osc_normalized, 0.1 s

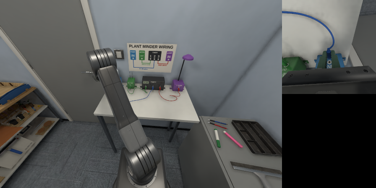R 683 290 932, 36 -3 -93, 7 100 0, 12. Base. Head 1 41. Camera -83 4 1506, 76 1 -65, 2 -100 0

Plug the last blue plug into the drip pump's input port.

[0.008, -0.001, 0.001, 0.000, 0.000, 0.000, 1.00, 0.000, 0.000, 0.000, 0.000, 0.000]
